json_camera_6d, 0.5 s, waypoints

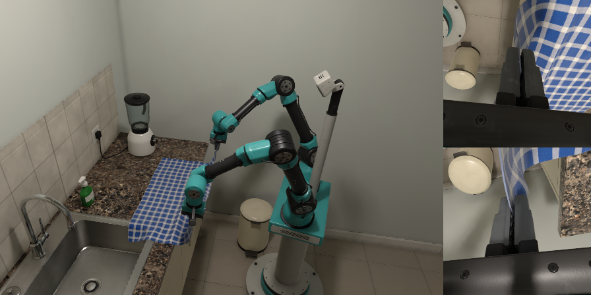R -26 -3 1989, -12 82 56, -98 -19 6, 2. L -128 322 1491, -12 82 55, -98 -19 7, 2. Camera 2135, 5 -83 -55
{"right": {"position": [-0.026, -0.003, 1.989], "rotation": [-0.156, 0.540, -0.827, -0.980, -0.186, 0.063], "gripper": 0.002}, "left": {"position": [-0.128, 0.322, 1.491], "rotation": [-0.163, 0.535, -0.829, -0.980, -0.186, 0.073], "gripper": 0.002}}

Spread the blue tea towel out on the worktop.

{"right": {"position": [0.020, 0.033, 2.003], "rotation": [-0.156, 0.539, -0.827, -0.987, -0.056, 0.150], "gripper": 0.000}, "left": {"position": [-0.082, 0.357, 1.504], "rotation": [-0.164, 0.534, -0.829, -0.985, -0.050, 0.163], "gripper": 0.000}}
